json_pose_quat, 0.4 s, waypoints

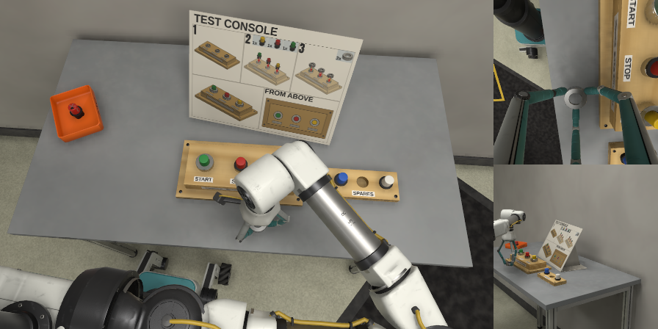R 295 -304 53, 0 1 -100, 88 -47 0, 42, tips 0 -27 199, 23 13 199, -25 15 199. Base. Camera 116 -313 871, 37 7 -93, 17 -98 0
{"arm": {"position": [0.295, -0.304, 0.053], "rotation": [0.002, -0.858, -0.514, -0.002], "gripper": 0.042, "thumb": [0.000, -0.027, 0.199], "index": [0.023, 0.013, 0.199], "middle": [-0.025, 0.015, 0.199]}, "base": [0.000, 0.000, 0.000]}

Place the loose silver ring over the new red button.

{"arm": {"position": [0.318, -0.294, 0.121], "rotation": [0.001, -0.764, -0.645, -0.002], "gripper": 0.027, "thumb": [0.000, -0.014, 0.196], "index": [0.006, 0.004, 0.194], "middle": [-0.007, 0.003, 0.193]}}
